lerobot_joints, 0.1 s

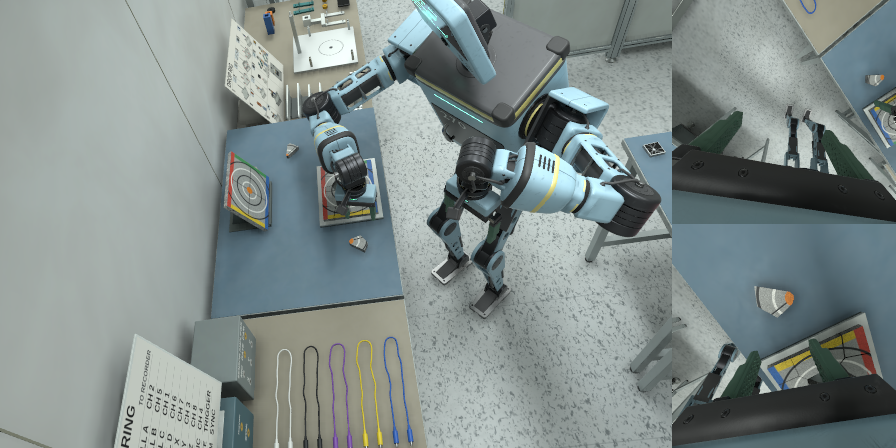R joints 96 24 -74 100 76 -101 35, 476 -80 928, -1 0 -100, 61 -79 -1, 67. L joints 142 54 -88 109 115 -108 59, 418 271 1172, -1 0 -100, 0 -100 0, 110. Torso joints 435. Base. Camera 985 688 2158, -29 -52 -80, -75 64 -15
{"right_j1.pos": 95.9, "right_j2.pos": 23.9, "right_j3.pos": -73.8, "right_j4.pos": 100.1, "right_j5.pos": 76.2, "right_j6.pos": -101.2, "right_j7.pos": 34.8, "right_grip.pos": 61, "left_j1.pos": 142.0, "left_j2.pos": 54.2, "left_j3.pos": -88.4, "left_j4.pos": 108.9, "left_j5.pos": 115.1, "left_j6.pos": -107.7, "left_j7.pos": 58.9, "left_grip.pos": 100, "t1.pos": 435.4, "forward.pos": 0.0, "left.pos": 0.0, "turn_left.pos": 0.0}

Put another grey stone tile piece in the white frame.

{"right_j1.pos": 96.9, "right_j2.pos": 17.9, "right_j3.pos": -74.0, "right_j4.pos": 89.7, "right_j5.pos": 74.0, "right_j6.pos": -100.3, "right_j7.pos": 37.1, "right_grip.pos": 61, "left_j1.pos": 142.1, "left_j2.pos": 54.2, "left_j3.pos": -88.4, "left_j4.pos": 108.9, "left_j5.pos": 115.2, "left_j6.pos": -107.7, "left_j7.pos": 59.0, "left_grip.pos": 100, "t1.pos": 435.4, "forward.pos": 0.0, "left.pos": 0.0, "turn_left.pos": 0.0}
